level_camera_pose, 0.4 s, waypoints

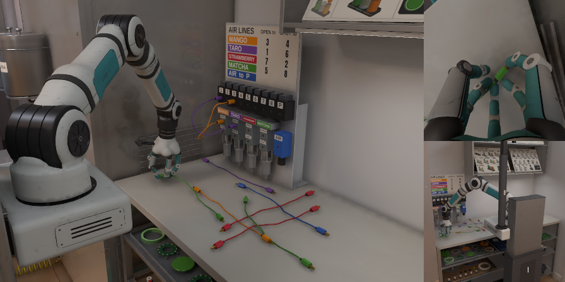R -177 561 1292, -11 99 6, 76 4 65, 29, tips 0 -26 147, 43 -14 146, 14 19 147, -10 13 147, -11 -4 146. Base. Camera 594, 0 32 95, 100 0 0
R456640573489599506576504565029t500500500i500500500m500500500r500500500l500500500 B500500500

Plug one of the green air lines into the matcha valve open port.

R457640573452582530571518568028
